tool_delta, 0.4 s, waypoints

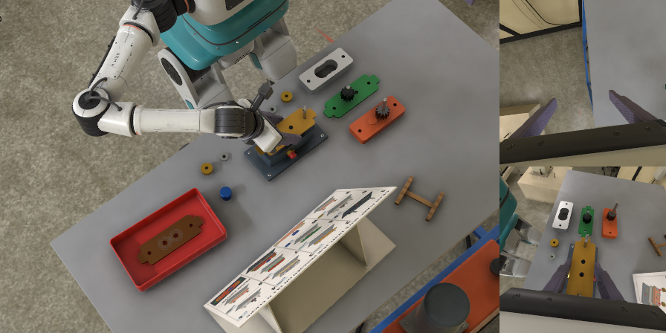R -1 1562 850, 45 82 36, 62 0 -79, 56. L 511 1503 1215, 0 100 0, -76 0 -65, 128. Base. Camera 2562, -5 90 43, 100 6 0

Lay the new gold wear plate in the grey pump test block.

R493500509500500500490 L500500500 B500500500
